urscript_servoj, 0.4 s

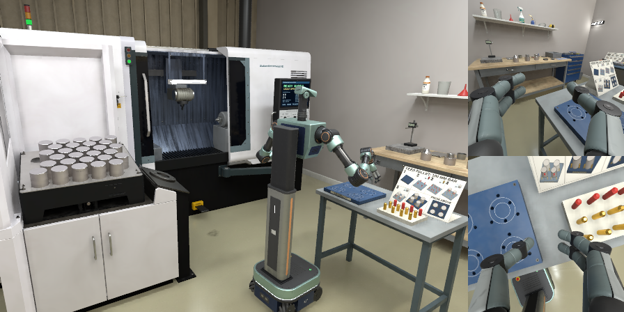R joints -4 45 128 32 -95 134, 453 -379 202, 40 -14 -91, -34 -94 0, 37, tips 0 -28 146, 12 27 146, -12 27 146. L joints -7 31 118 88 -27 37, 558 201 328, 80 -59 0, -59 -80 -1, 66, tips 0 42 145, 12 -41 147, -12 -41 147. Torso joints 810. Base. Camera -1685 -1492 926, 59 77 -25, 80 -60 2
servoj([-0.0666, 0.7918, 2.2365, 0.5535, -1.6562, 2.3410]) # right
rq_move(180) # right
set_thumb([0.000, -0.028, 0.146]) # right
set_index([0.012, 0.027, 0.146]) # right
set_middle([-0.012, 0.027, 0.146]) # right
servoj([-0.1294, 0.5445, 2.0527, 1.5400, -0.4694, 0.6377]) # left
rq_move(121) # left
set_thumb([0.000, 0.042, 0.145]) # left
set_index([0.012, -0.041, 0.147]) # left
set_middle([-0.012, -0.041, 0.147]) # left
set_torso([0.810])
set_base([0.000, 0.000, 0.0000])

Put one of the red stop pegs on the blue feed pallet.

servoj([-0.1081, 0.9542, 2.1145, 0.6415, -1.4855, 2.4169]) # right
rq_move(178) # right
servoj([-0.1306, 0.5454, 2.0545, 1.5403, -0.4687, 0.6377]) # left
rq_move(120) # left
set_thumb([0.000, 0.043, 0.145]) # left
set_index([0.012, -0.041, 0.146]) # left
set_middle([-0.012, -0.041, 0.146]) # left
set_base([0.000, 0.000, 0.0001])
